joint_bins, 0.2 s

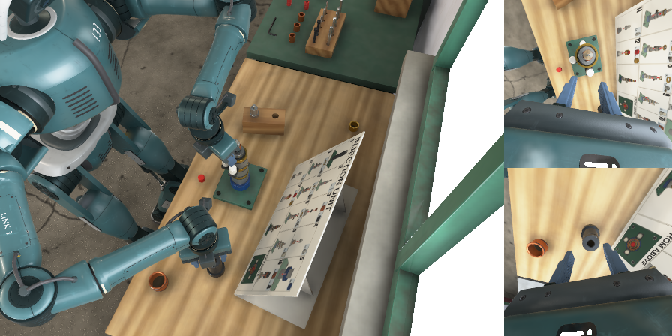R joints 78 46 -94 100 -101 79 -68, 459 -207 102, 0 0 -100, 83 56 0, 55. L joints 97 10 -96 96 -90 96 152, 417 8 229, 10 21 -97, 91 -40 0, 41. Torso joints 406. Base. Camera 682 -443 1032, -20 47 -86, 93 36 -2

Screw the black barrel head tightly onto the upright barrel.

127 124 127 126 127 127 125 127 138 150 142 143 142 134 123 95 128 128 128 128
